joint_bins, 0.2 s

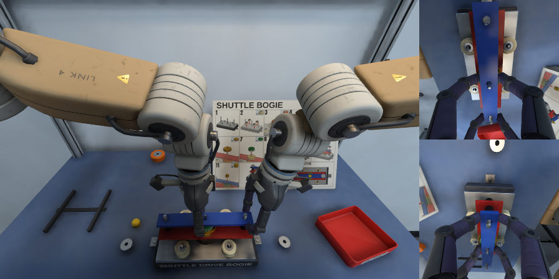R joints 119 19 -107 113 -60 19 7, 346 -92 115, 0 21 -98, -100 -1 -1, 24, tips 0 -20 145, 0 20 146. L joints 121 -5 -108 95 -64 27 13, 345 17 115, 0 -5 -100, 100 1 0, 28, tips 0 22 146, 0 -23 146. Torso joints 471. Base. Camera 112 -2 507, 81 -1 -59, -1 -100 0

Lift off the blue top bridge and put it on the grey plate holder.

128 128 128 128 128 128 128 17 128 128 128 128 128 128 128 128 128 128 128 128 128 25 128 127 127 128 130 127 128 128 128 128
